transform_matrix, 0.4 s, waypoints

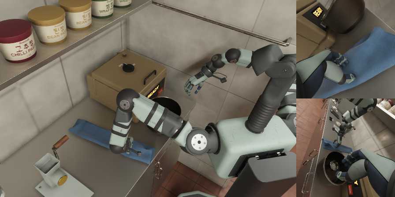R 413 89 275, -2 10 -99, -17 98 10, 28, tips 13 19 105, 17 60 105, 3 59 106, -10 60 102. L 295 437 16, 0 -1 -100, -94 34 0, 33, tips 12 -17 105, 18 -62 105, 3 -62 105, -11 -62 102. Camera -389 519 1086, 69 -17 -71, -19 -98 5
right matrix: -0.986 -0.166 -0.018 0.413 -0.167 0.981 0.099 0.089 0.001 0.100 -0.995 0.275; gripper: 0.028; thumb: 0.013 0.019 0.105; index: 0.017 0.060 0.105; middle: 0.003 0.059 0.106; ring: -0.010 0.060 0.102
left matrix: -0.338 -0.941 0.003 0.295 -0.941 0.338 -0.006 0.437 0.004 -0.004 -1.000 0.016; gripper: 0.033; thumb: 0.012 -0.017 0.105; index: 0.018 -0.062 0.105; middle: 0.003 -0.062 0.105; ring: -0.011 -0.062 0.102

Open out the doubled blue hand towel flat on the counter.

right matrix: -0.986 -0.166 -0.018 0.413 -0.167 0.981 0.098 0.090 0.001 0.100 -0.995 0.274; gripper: 0.029; thumb: 0.013 0.018 0.104; index: 0.018 0.060 0.105; middle: 0.003 0.060 0.105
left matrix: -0.331 -0.944 -0.005 0.294 -0.944 0.331 -0.008 0.437 0.009 0.002 -1.000 0.018; thumb: 0.013 -0.017 0.105; middle: 0.004 -0.061 0.105
